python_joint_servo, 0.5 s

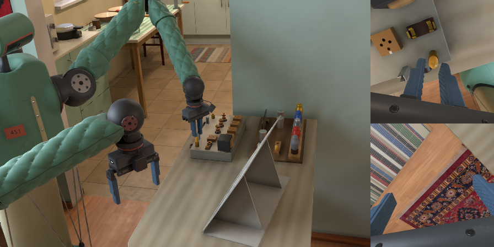R joints 89 17 -70 88 -92 110 -109, 797 68 330, 0 0 -100, 0 100 0, 110. L joints 32 126 -62 135 96 -53 -163, 337 634 113, 0 0 -100, 2 -100 0, 21. Torso joints 580. Base. Camera 1647 -378 972, -73 53 -44, 62 78 -8
right.servo_j([1.555, 0.298, -1.216, 1.538, -1.604, 1.917, -1.910])
right.gripper.move(0.110)
left.servo_j([0.551, 2.193, -1.074, 2.359, 1.678, -0.916, -2.844])
left.gripper.move(0.021)
torso.move(0.580)
base.move(0.000, 0.000, 0.000)

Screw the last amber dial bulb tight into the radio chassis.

right.servo_j([1.555, 0.296, -1.217, 1.536, -1.604, 1.917, -1.911])
left.servo_j([0.479, 2.161, -0.929, 2.177, 1.838, -0.997, -2.132])
left.gripper.move(0.026)
